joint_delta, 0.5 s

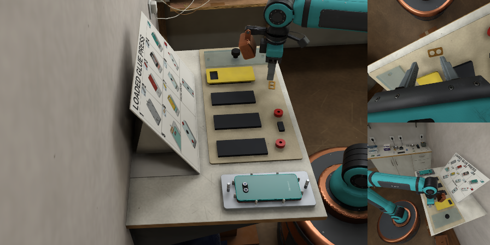R joints 2 -20 114 0 86 -10, 447 -16 51, 0 0 -100, -12 99 0, 53. Camera 380 974 832, 25 -64 -73, -95 -31 -5

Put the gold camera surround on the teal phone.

R472488509502503529500
